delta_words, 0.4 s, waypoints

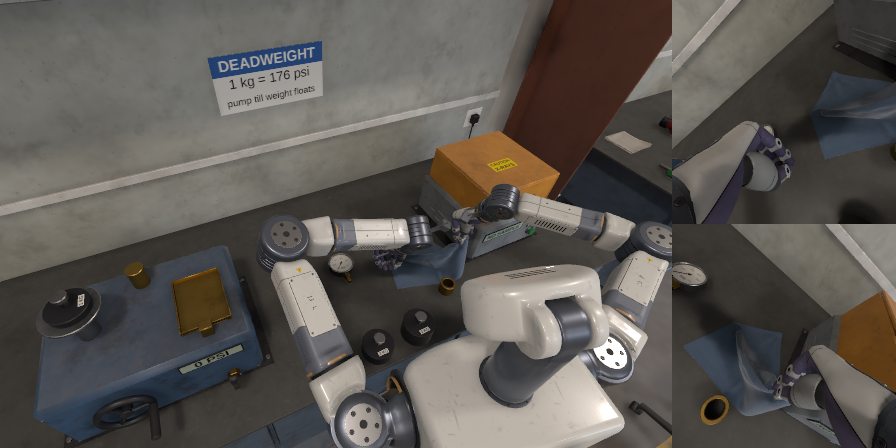R 392 820 736, 7 99 -15, -41 17 90, 0, tips 17 42 126, 22 51 126, 8 51 127, -12 47 122, -28 49 109. L 179 822 638, 7 99 -16, 42 -17 -89, 0, tips 14 -45 122, 22 -52 126, 4 -50 125, -13 -51 122, -28 -53 109. Base. Camera 1854, 1 72 70, 100 -1 0

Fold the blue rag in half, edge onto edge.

R down 1 away 1 tipaway 0t504544476i496474488m497486492r500501500l500500500 L away 1 tipaway 0t501499500i499503499m499499501r500500500l500500500 B500500500
